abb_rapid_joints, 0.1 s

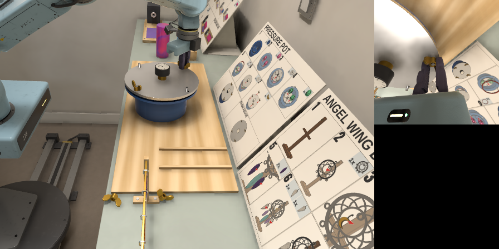R joints 11 52 47 74 -61 83 54, 661 132 135, 1 0 -100, 65 76 0, 13. Torso joints 447. Base. Camera 565 -737 549, 11 79 -60, 99 -8 8
MoveAbsJ [11.1,51.7,46.6,73.6,-61.5,82.7,53.7], vmax, fine, tool0;
g_MoveTo 13.5;
Set_torso [447.3];
Set_base [0.0,0.0,0.0];

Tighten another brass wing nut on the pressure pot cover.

MoveAbsJ [10.4,51.1,44.9,73.5,-59.8,82.2,62.6], vmax, fine, tool0;
g_MoveTo 0.5;
Set_base [0.0,0.2,0.0];
